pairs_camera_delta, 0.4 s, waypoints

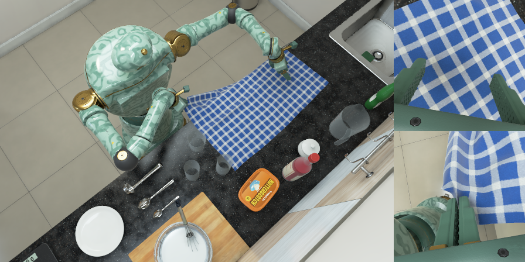R -59 -141 1383, 39 -3 92, 64 72 -25, 3. L 433 -293 1389, 58 33 75, 4 90 -43, 81. Camera 1280, -1 -33 -94

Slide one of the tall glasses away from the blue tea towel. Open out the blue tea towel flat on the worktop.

R: position x=+0 y=+0 z=+0 rotation rx=+0.1 ry=-0.1 rz=+0.0 grip=-3 | L: position x=+10 y=+99 z=-26 rotation rx=+1.0 ry=+13.0 rz=+9.4 grip=+12
